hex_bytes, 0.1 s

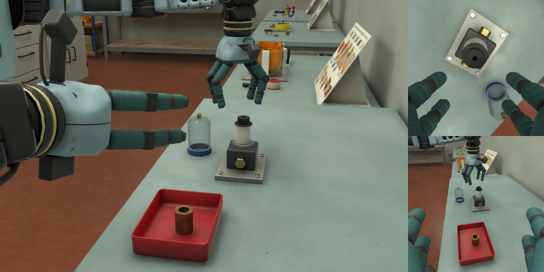R -91 147 462, 35 24 91, 93 1 -36, 112, tips 19 -66 131, 19 66 131, -19 66 131, -19 -66 131. L 69 256 905, 0 100 0, -95 0 -32, 67, tips 19 42 131, 19 -42 131, -19 -41 131, -19 40 131. Base. Camera 410, 0 35 93, 100 0 0

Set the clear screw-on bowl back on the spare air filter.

80080080080080080000080080080080080080080080080080080080077981880480580058464E800800800800800800800800800800800800800800800
